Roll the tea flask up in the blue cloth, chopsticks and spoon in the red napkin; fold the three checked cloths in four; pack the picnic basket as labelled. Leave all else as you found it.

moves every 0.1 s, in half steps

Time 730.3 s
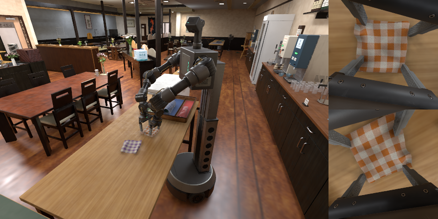C527 R460707565505600492443497418104e467604620 L479708554483598509558503581104e492608493

R498500482
R499500481
R498498479
R499492484 L500492500
R498482487 L500482500
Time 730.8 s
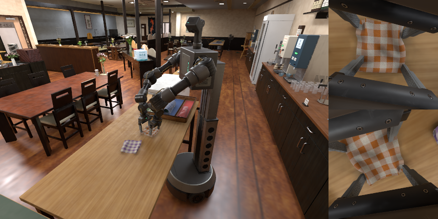C527 R459707561505600493443497418104e469604615 L480708554483598509558503581104e492608493

R498472489 L497470499
R498466494500500500476 L499462503500500500490
R502468506500498500500e483474511 L504462507500498500476
R504472517500494500460e482476520 L512468511499494498460
R511480531502490499468e481484530 L520476518501490497464
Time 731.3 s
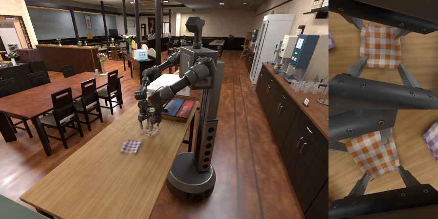C527 R459699561505600493445497417074e466599617 L480699555483598508557503582079e490604493

R514486541504488499460 L525484526501486494460
R515488548504488499500 L529488529501484494470e493504529
R516488545504488499500 L530490526499486496500e494502531
R514490539502490499500 L523490520501490497500e495502525
R512492528502492499500 L517492515501492497500
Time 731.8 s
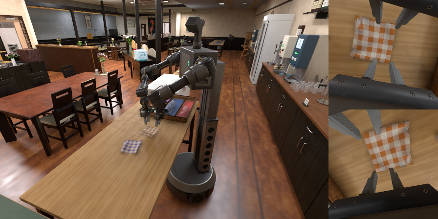C527 R463696571506600496454499411034e462596626 L487696561485599507547500588034e489604499

R506496515 L510496508
L504498502
R500502500
hold
hold
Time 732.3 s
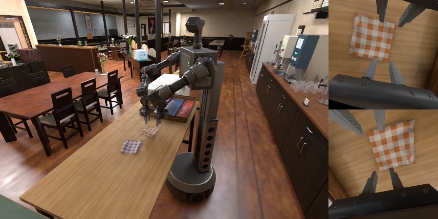C527 R463696573506600497455500411034e461596628 L488695562486599507545500589034e489605500

R504528502497496502500 L499528506497496502500
R508554504493494504500 L497552509493494504500
R506550505493496504500 L500548507492496503500
R502526503 L501526504
R500514500 L501516502
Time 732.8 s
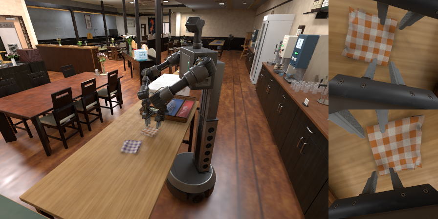C527 R464704574504600493458495409034e463601630 L488704563484599502542505590034e491610505

R502514499 L502514499
R502512499 L501514497
R500512500 L499514498
R498514501 L500512500
R500514500 L501512502
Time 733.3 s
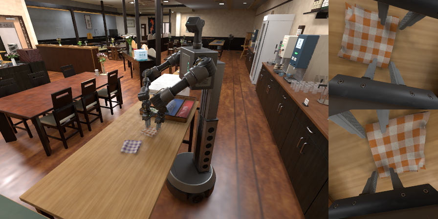C527 R464708574504600493458495409034e465604629 L488707563484599503542504590034e492612505

R500514500 L501514502
R502512499500500500496 L501514502500500500496
R500508500 L501508497
R499506498500500500495 L499504496498500501492
R499506498499500498500
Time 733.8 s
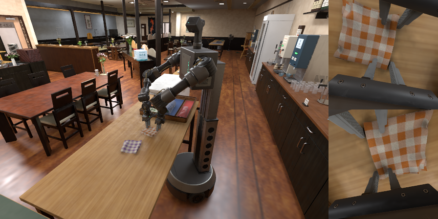C527 R464710573503600493458495409026e465605628 L488709563484599502542505590034e493613505

R499506498497500499496 L497504495498500501488
R498506497 L497504492
R499506498500500500496 L497504492498500501484
R498506497500500500500 L496504493e496496505
R499508498500500500494 L497504495498500501495
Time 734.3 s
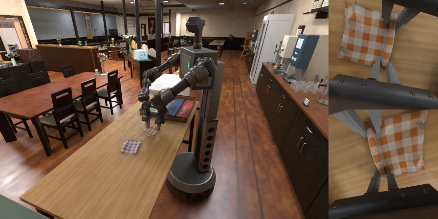C527 R464710573503600491458493410019e465605629 L488709562483599502542506590018e493613505

R498508497498500501500 L497502495497500502500
R497508495497500499494 L498502494496500501495
R497508495497500499500 L497502492496498501500
R497508495498500501494 L494502492497498502495
R496508493497500502500 L494502492
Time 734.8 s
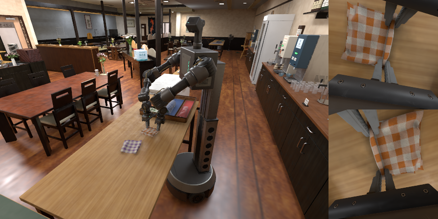C527 R463710572502599489458491410011e465605629 L487709561482598498542509590009e492613507

L496504493498500501500
R498508497 L497504495497500499500
hold
hold
L498504497500500500497
hold
